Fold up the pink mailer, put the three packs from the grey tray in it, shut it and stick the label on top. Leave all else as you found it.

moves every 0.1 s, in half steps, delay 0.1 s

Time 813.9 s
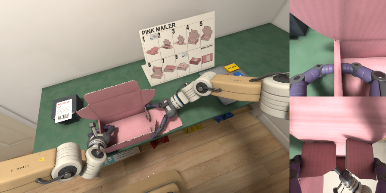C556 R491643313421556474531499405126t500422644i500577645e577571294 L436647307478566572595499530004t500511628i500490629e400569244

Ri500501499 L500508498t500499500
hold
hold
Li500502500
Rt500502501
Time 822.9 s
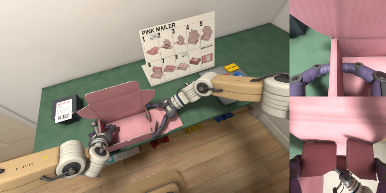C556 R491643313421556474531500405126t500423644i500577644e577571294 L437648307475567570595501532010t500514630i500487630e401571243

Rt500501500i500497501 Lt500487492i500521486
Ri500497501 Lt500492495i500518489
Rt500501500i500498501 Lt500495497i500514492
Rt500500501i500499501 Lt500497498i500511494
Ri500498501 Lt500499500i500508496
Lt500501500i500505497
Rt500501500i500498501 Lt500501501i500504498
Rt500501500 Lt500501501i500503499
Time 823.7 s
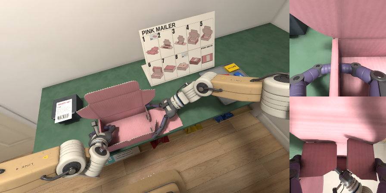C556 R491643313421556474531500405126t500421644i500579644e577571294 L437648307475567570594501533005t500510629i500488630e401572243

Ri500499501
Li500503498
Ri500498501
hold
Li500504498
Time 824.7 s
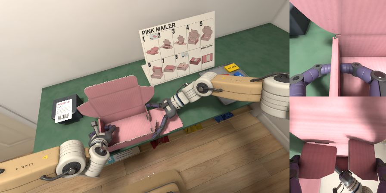C556 R491643313421556474531500405126t500420643i500580643e577571294 L437648307475567570594501533005t500510629i500488630e401571243

Rt500514505i500476507 Lt500487490i500524482
Lt500486490i500525482
Ri500478507
Rt500510504i500480507
Rt500509503i500481506
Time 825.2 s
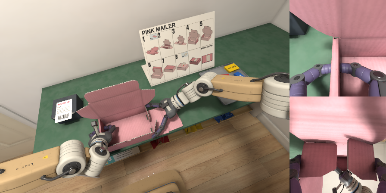C556 R491643313421556474531500405126t500424645i500578644e577571294 L437648307475567570594502533004t500509629i500489630e401571243

Rt500507503i500484506
Rt500504501i500488504
Rt500501501i500492503
Rt500500501i500494502
Rt500500501i500496502
Rt500501500i500498501 L500506498
L500510498
Rt500501500i500498501 L500514498
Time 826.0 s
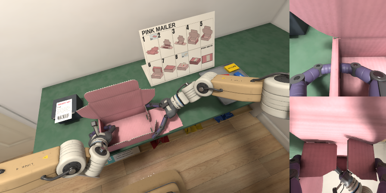C556 R491643313421556475531501405126t500421644i500579643e577571294 L436648307474567570594502533004t500509629i500489630e401572243

L502518498
Ri500497502 L502520496
Rt500502501i500495502 L502522496
hold
Rt500503502 L502524496
Ri500497502
Rt500504502i500495503
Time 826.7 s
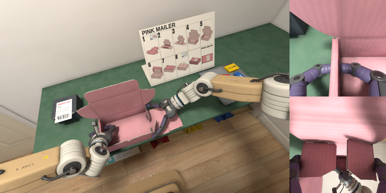C556 R491643313421556474531500405126t500421644i500579644e577571294 L437648307475567570594501533004t500509629i500488630e402571243

Ri500495502
Rt500503501i500495502
Ri500496501
Rt500501501i500498501 L502520496t500490494i500518490
R500498496t500501500i500499500 L500514496t500498499i500505498
Rt500499499i500502499 L500506496t500502500i500499500
Rt500497498i500503498 L500498496
R500496496 L500492498
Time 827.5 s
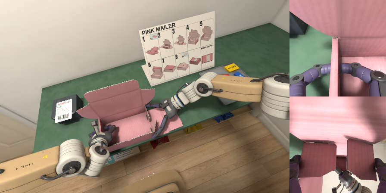C556 R491643313421556474531500405126t500420643i500580643e577571294 L437648307475567570594501533007t500510629i500487630e401572243

Ri500502499 L498492498
hold
hold
Ri500499501
hold
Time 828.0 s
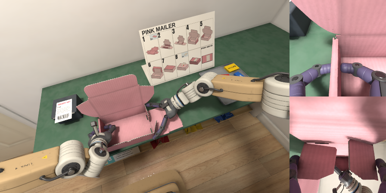C556 R491643313421556474531500405126t500417642i500583642e578571294 L436647307475566571595501532009t500512629i500486630e401571243

Lt500498499
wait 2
Li500504498
Lt500494497i500511494
Lt500490494i500517490
L500498496t500489493i500518489
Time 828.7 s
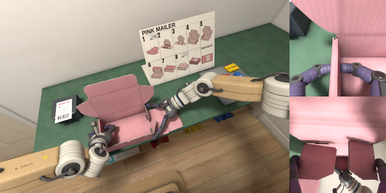C556 R491643313421556474531500405126t500417642i500582642e578571294 L436647307475566571595501532007t500511629i500488630e401570244

L502504496t500490494i500516490
Ri500499500 L502508498502502500500t500491495i500514492
L502512496t500493496i500513493
L500514496t500494496i500511494
L500518496t500495497i500510495
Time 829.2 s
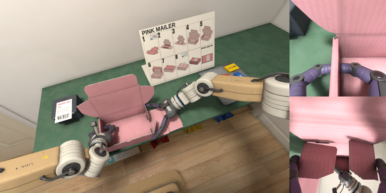C556 R491643312421556474531500405126t500417642i500582642e578571294 L436648307475566571595501532004t500509629i500488630e401570244

L500520496t500496498
Li500509496
Li500510496
Li500510495
hold
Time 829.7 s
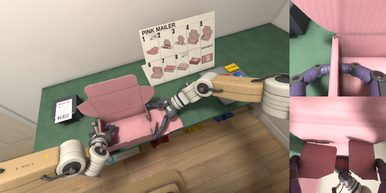C556 R491643312421556474531500405126t500417642i500582642e577571294 L437648307475567570595501532005t500509628i500488629e402571244

hold
L500520496t500498499i500506498
Lt500500501i500501500
L500522496506500501500t500501500i500500501
L498522496
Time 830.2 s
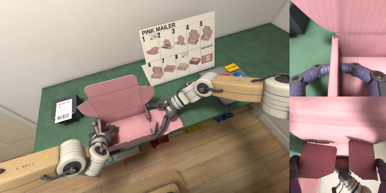C556 R491643312421556474531500405126t500418642i500582642e577571294 L437649307475568570595501532006t500509629i500487630e402571244

Li500501500
Li500501499
hold
Li500502499
Li500502499
hold
Li500503499
L498510498t500499500
